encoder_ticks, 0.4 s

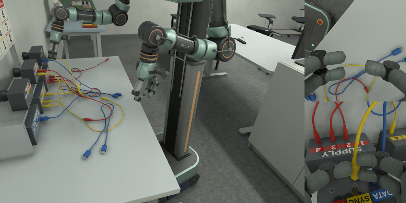R joints 9 21 91 29 -79 -74, 546 -326 153, 36 14 -92, 23 95 23, 4, tips 0 -12 130, 12 9 130, -12 10 132. L joints -14 13 124 13 -105 -149, 352 273 171, 8 -1 -100, 92 39 7, 24, tips 0 21 129, 12 -20 131, -12 -20 130. Torso joints 887. Base. Camera 715 838 580, -49 -69 -53, -83 56 5
2146,2282,3088,2373,1154,1208,4,0,-12,130,12,9,130,-12,10,132,1894,2197,3462,2201,854,352,24,0,21,129,12,-20,131,-12,-20,130,887,0,0,2048

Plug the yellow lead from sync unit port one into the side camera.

2180,2281,3047,2376,1151,1201,0,0,2,120,12,-2,124,-12,-3,124,1894,2195,3462,2199,854,351,24,0,21,129,12,-20,131,-12,-20,130,887,0,0,2048
